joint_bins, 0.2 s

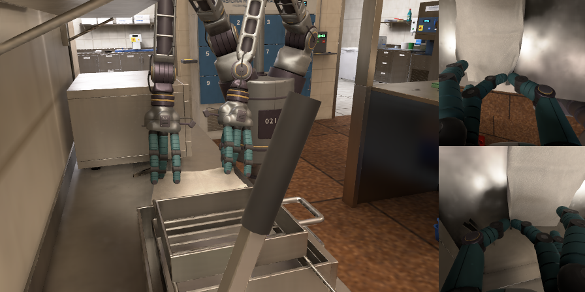R joints 23 30 -26 127 -40 -3 -5, 454 -574 36, 21 -12 -97, 98 2 21, 0, tips 0 -20 233, 37 124 232, 0 8 235, -37 124 232. L joints -57 63 -12 113 -63 3 112, 467 -328 39, 21 -24 -95, -98 -3 -21, 0, tips 0 4 230, 37 -123 233, 0 -24 233, -37 -123 233. Torso joints 231. Camera 1651 -696 525, -91 26 -32, 28 96 -1

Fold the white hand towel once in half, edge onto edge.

128 128 128 128 128 128 128 0 128 128 128 128 128 128 128 128 128 128 128 128 128 128 128 128 128 128 128 0 128 128 128 128 128 128 128 128 128 128 128 128 128
